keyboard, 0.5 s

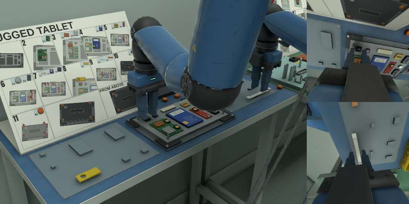R 345 449 1006, 1 100 0, -63 1 77, 24. L -15 446 818, 0 100 0, 78 0 63, 24. Base. Camera 487, 0 45 89, 100 0 0

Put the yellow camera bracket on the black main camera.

L> a46 r10 s89 z40
